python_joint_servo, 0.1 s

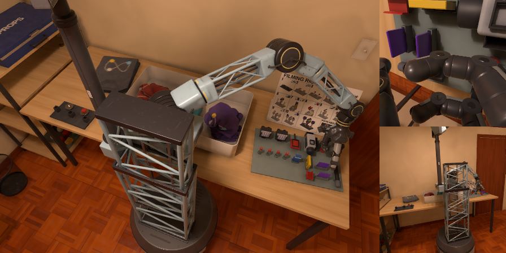R joints 47 68 -26 67 4 57 -69, 371 -745 78, -38 -5 -92, 92 12 -39, 152, tips 0 -93 175, 30 -25 119, 0 89 179, -30 -25 119. Torso joints 580. Base. Camera -507 -310 1181, 57 22 -79, 36 -93 0
arm.servo_j([0.813, 1.188, -0.460, 1.169, 0.076, 0.994, -1.204])
arm.gripper.move(0.152)
arm.move_thumb(0.000, -0.093, 0.175)
arm.move_index(0.030, -0.025, 0.119)
arm.move_middle(0.000, 0.089, 0.179)
arm.move_ring(-0.030, -0.025, 0.119)
torso.move(0.580)
base.move(0.000, 0.000, 0.000)

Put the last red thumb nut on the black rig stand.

arm.servo_j([0.810, 1.191, -0.463, 1.166, 0.074, 0.997, -1.201])
arm.move_middle(0.000, 0.093, 0.176)
